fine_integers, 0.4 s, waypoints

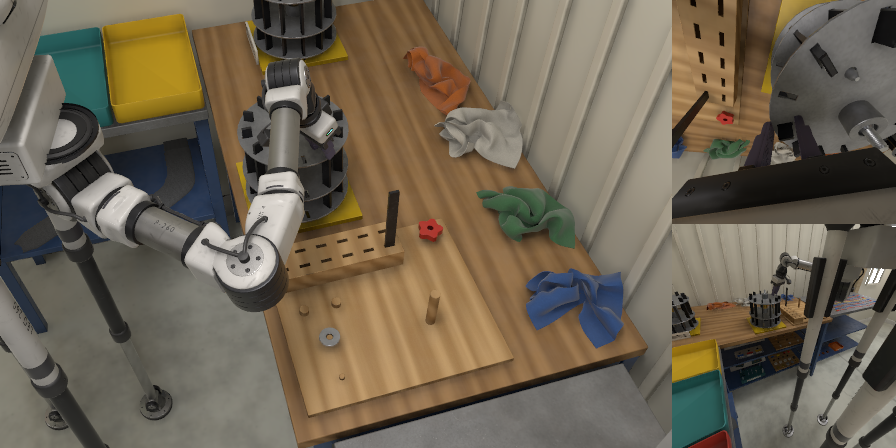R 650 188 1031, 25 23 -94, -68 73 -1, 29. Base. Camera 615 -806 1987, 4 64 -77, 100 -7 0
64992,18850,103074,-10313,26130,1743,2946,0,0,0

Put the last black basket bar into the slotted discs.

65963,17850,106487,-10011,26435,1677,2446,3,-1,0
